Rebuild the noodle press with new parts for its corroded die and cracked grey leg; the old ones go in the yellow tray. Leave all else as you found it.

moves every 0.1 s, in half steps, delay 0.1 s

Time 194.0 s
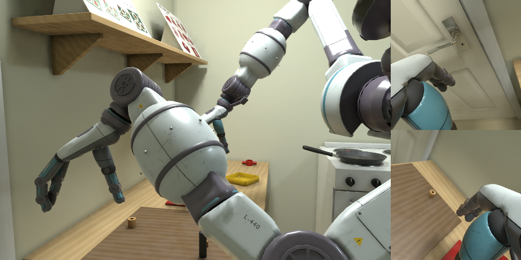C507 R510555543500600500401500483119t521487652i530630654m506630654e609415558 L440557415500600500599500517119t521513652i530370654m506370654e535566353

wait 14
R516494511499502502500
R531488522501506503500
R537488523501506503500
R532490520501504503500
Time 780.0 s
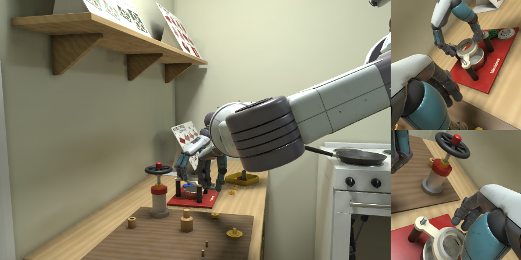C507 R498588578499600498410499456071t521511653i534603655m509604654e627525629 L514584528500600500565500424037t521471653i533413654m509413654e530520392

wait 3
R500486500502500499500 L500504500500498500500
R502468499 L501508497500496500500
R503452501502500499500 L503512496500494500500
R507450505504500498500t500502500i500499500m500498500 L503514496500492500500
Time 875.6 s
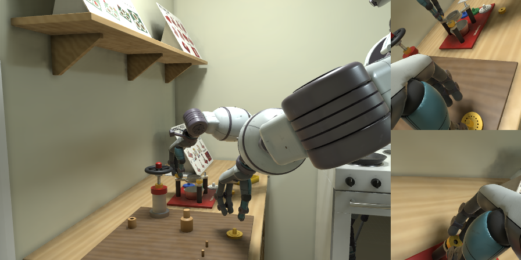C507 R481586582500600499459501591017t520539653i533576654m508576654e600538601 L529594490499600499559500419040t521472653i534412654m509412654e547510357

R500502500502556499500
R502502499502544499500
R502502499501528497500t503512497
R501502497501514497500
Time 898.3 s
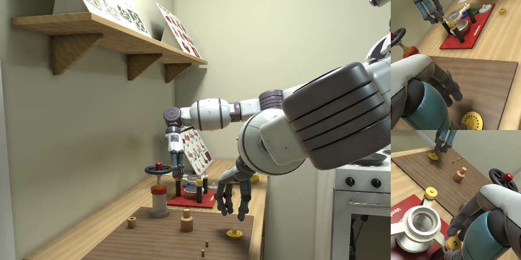C507 R481587582501600500497500400021t521534653i534574655m509577654e584517596 L529594490499600499559500419040t521472653i534412654m509412654e547510357

R501502502501572502500t501511497i499494497m499495498e587526583
R503500501499580503500t501511497i499493497m500495498e587518579
R503500501499580503500e582512568
R502498499497576504500t502511498i498493498m500494498e572504558
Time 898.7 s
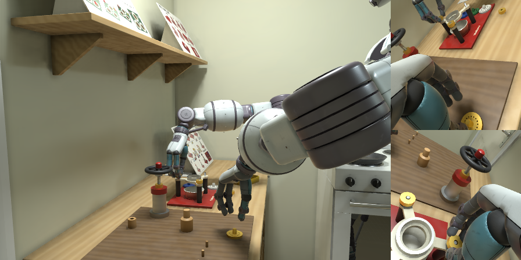C507 R481587583501600502447502415017t521537652i534574654m509576654e599522611 L529594490499600499559500419040t521472653i534412654m509412654e547510357

R502500499497572504500
R502498499499570503500
R502500499499568503500e537506524
R502500499499568503500
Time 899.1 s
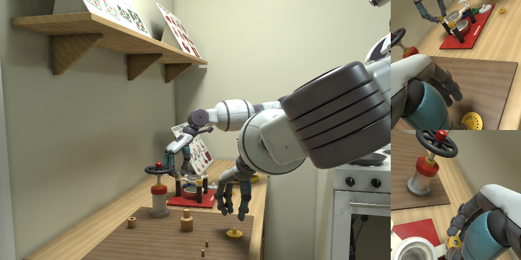C507 R481587583501600501409501459017t521537653i534574654m509575654e613522622 L529594490499600499559500419040t521472653i534412654m509412654e547510357

R502500499499568503500
R502500499501568502500
R501502497501572502500
R501502497502576499500
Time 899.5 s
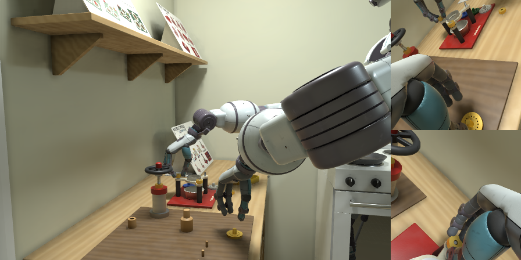C507 R481587582500600499400500508017t521538653i534574654m509576654e615525622 L529594490499600499559500419040t521472653i534412654m509412654e547510357

R501500497502580499500e475522472
R501502497503582501500e464520465
R501502497503582501500e455520456
R501500497502580499500e448520446
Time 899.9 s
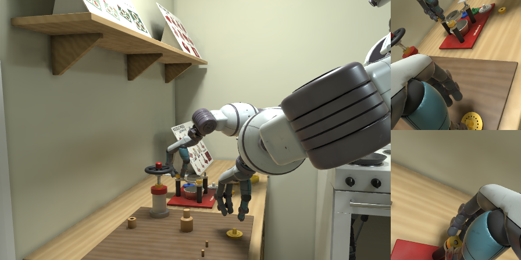C507 R481587583500600499417500556017t521538653i534574654m509576654e610528617 L529594490499600499559500419040t521472653i534412654m509412654e547510357

R501500497504580498500e442518440
R501500497504582498500e439514433
R501500497504582498500e436512427
R501500497503578496500e439510424
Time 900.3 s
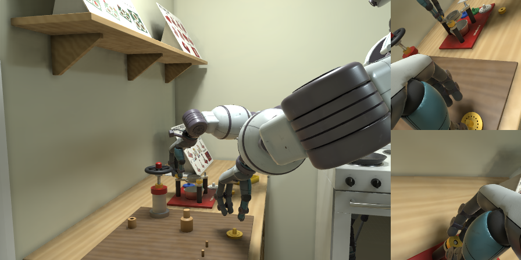C507 R481587583499600499462501593017t521538653i534575654m509575654e600532606 L529594490499600499559500419040t521472653i534412654m509412654e547510357

R500500496503562496500e449506436
R502500495504544498500e465502453
R503500496502524499500
hold
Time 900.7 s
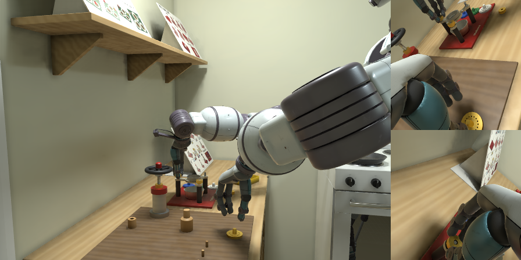C507 R481587583499600500503500600017t521538653i534575654m509575654e590534593 L529594490499600499559500419040t521472653i534412654m509412654e547510357

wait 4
Rt501508498i499494498m500496498
Rt500503499i500498499m500498499
Rt500499500i500501500m500501500
hold
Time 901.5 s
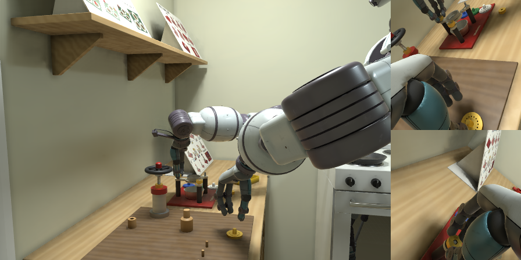C507 R481587582500600500503500600019t521537653i534576655m509577654e589534592 L529594490499600499559500419040t521472653i534412654m509412654e547510357

Rt500499500i499500500
Rt500499500i499500500m500501500
Rt500497500i499502500m500503500
Rt500495500i500507499m500507499
Ri500508499m500507500
Ri500507499m500504500
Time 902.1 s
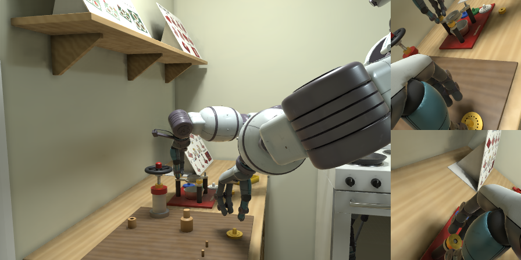C507 R481587582500600500503500600031t521533653i534583654m509584654e589534592 L529594490499600499559500419040t521472653i534412654m509412654e547510357

R500500500500496500500i500502500
R498500501500476500500i500499501
R499502503500452500500i500498501
R502502504500428500500e552490570
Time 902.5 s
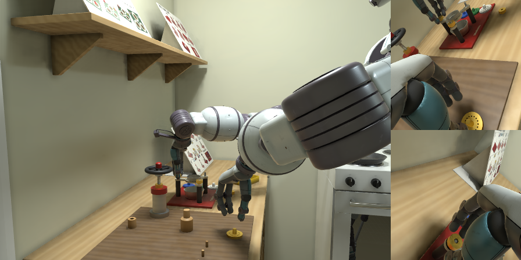C507 R481587582500600500492500600033t521532653i534586655m509585654e590534594 L529594490499600499559500419040t521472653i534412654m509412654e547510357

R503502501500410500500e565484584
R503498501498402501500e572482584
R503498501496402502500e573480577
R501498502496402502500e569476568
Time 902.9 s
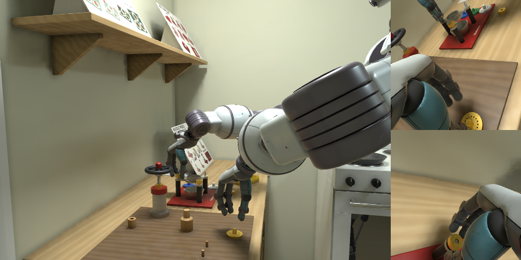C507 R481587582501600501427500568033t521532653i534584655m509585654e606530613 L529594490499600499559500419040t521472653i534412654m509412654e547510357

R501498502496402502500e558474556
R501498502496410502500e542468546
R500498504496420502500e526462538
R499500503496426502500e515468524
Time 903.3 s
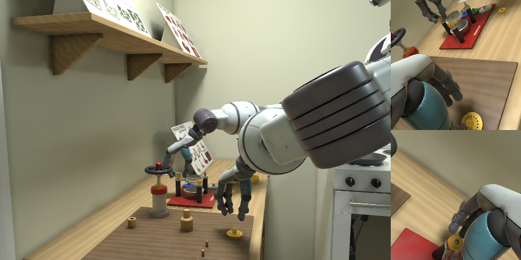C507 R481587582501600502400501509033t521532653i534584655m509585654e614523622 L529594490499600499559500419040t521472653i534412654m509412654e547510357

R499498503496430502500
R497496504496434500500
R499500503496434500500
R498498501497434499500
